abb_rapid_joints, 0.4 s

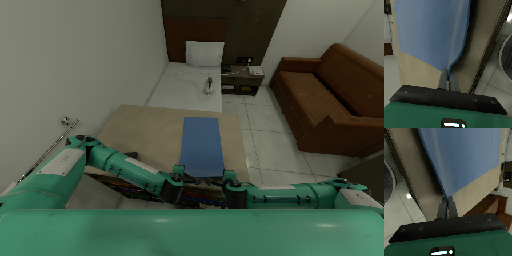R joints 32 45 -90 136 -7 -95 6, 359 -166 848, 61 -7 -79, 78 -10 62, 4. L joints 58 27 -114 129 7 -92 17, 383 55 846, 61 -8 -79, -78 9 -62, 4. Torso joints 717. Base. Head 0 50. Camera 130 -1 1504, 64 0 -77, 0 -100 0
T_ROB_R: MoveAbsJ [31.5,45.4,-90.4,136.3,-6.6,-95.2,5.9], vmax, fine, tool0;
T_ROB_R: g_MoveTo 3.6;
T_ROB_L: MoveAbsJ [58.2,27.1,-113.7,128.9,6.7,-92.1,16.6], vmax, fine, tool0;
T_ROB_L: g_MoveTo 4.2;
Set_torso [717.0];
Set_base [0.0,0.0,0.0];
Set_head [0.0,50.0];

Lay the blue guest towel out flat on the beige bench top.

T_ROB_R: MoveAbsJ [31.3,44.8,-90.6,136.1,-7.1,-95.9,5.8], vmax, fine, tool0;
T_ROB_R: g_MoveTo 5.5;
T_ROB_L: MoveAbsJ [57.9,27.3,-114.0,129.0,6.1,-92.2,16.7], vmax, fine, tool0;
T_ROB_L: g_MoveTo 6.2;
